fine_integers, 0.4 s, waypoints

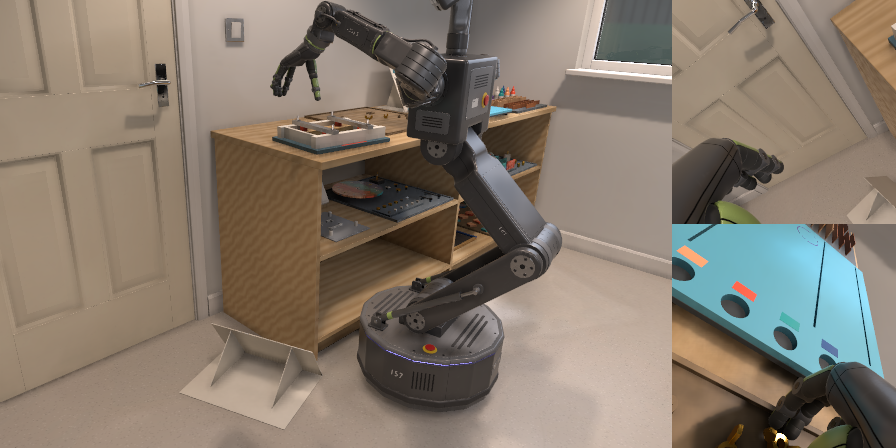R 357 -670 841, 0 0 -100, -31 -95 0, 31, tips 15 24 124, 24 70 126, 6 70 126, -10 40 66, -21 39 60. L 282 431 1058, 0 0 -100, -100 0 0, 96, tips 15 12 123, 21 -106 124, 4 -106 125, -13 -107 122, -28 -104 102. Base. Camera -586 1580 1254, 50 -78 -37, -83 -55 3
35721,-66956,84076,31017,-4858,31,3053,1528,2410,12408,2408,6974,12559,624,6953,12551,-1023,4012,6636,-2127,3880,5983,28172,43086,105754,-22182,22204,57,9600,1506,1203,12307,2108,-10569,12422,401,-10622,12529,-1251,-10690,12154,-2810,-10438,10221,0,0,0

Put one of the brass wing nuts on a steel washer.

35729,-66950,84062,31027,-4855,27,1664,1539,3066,12510,2321,5910,12577,623,6012,12558,-1032,4016,6641,-2061,3866,5933,28183,43064,105761,-22191,22214,56,9600,1506,1203,12307,2108,-10569,12422,401,-10622,12529,-1251,-10690,12154,-2810,-10438,10221,-1,-8,2
